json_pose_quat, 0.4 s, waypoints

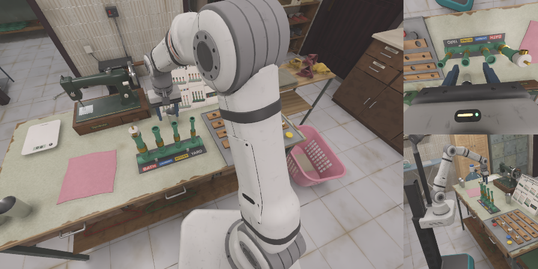R 497 291 298, -1 1 -100, -35 94 1, 57. Camera -1 151 805, 62 1 -78, 1 -100 0
{"arm": {"position": [0.497, 0.291, 0.298], "rotation": [0.002, 0.180, -0.984, -0.005], "gripper": 0.057}}

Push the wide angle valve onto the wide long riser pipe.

{"arm": {"position": [0.540, 0.149, 0.283], "rotation": [0.002, 0.180, -0.984, -0.002]}}
